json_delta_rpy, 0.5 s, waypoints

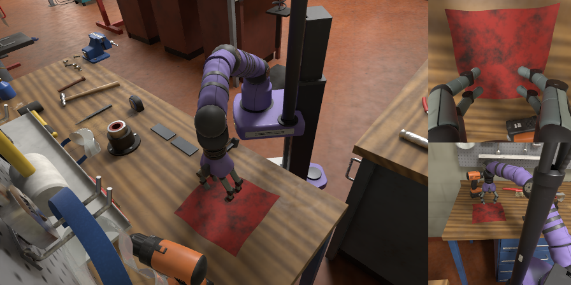R 236 609 971, 0 0 -100, -77 64 0, 59, tips 18 -38 146, 18 38 147, -18 38 147, -18 -38 147. Camera 188 1103 1618, 7 -73 -68, -99 0 -11

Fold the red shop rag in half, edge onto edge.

{"arm": {"position": {"x": -8.2, "y": 3.6, "z": -75.1}, "grip": 0.48, "thumb": {"thumb_x": 0.0, "thumb_y": -1.1, "thumb_z": 0.3}, "index": {"index_x": 0.0, "index_y": 0.8, "index_z": -0.1}, "middle": {"middle_x": 0.0, "middle_y": 0.8, "middle_z": -0.1}, "ring": {"ring_x": 0.0, "ring_y": -0.8, "ring_z": -0.1}}}
